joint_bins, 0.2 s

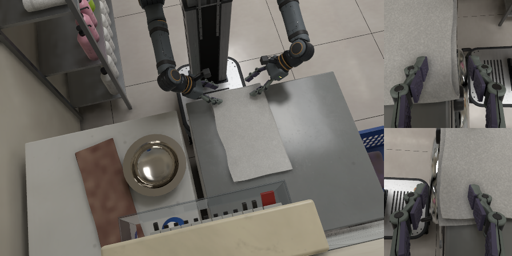R joints -24 1 109 46 -83 84, 309 -58 23, 5 70 -71, 100 0 7, 56. L joints -24 8 109 53 -81 85, 308 87 24, 6 -71 -71, -100 -1 -7, 56. Torso joints 855. Camera 867 -202 1196, -35 2 -94, 21 98 -6

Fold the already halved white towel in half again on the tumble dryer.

127 128 129 128 128 128 134 128 128 128 128 127 127 134 128
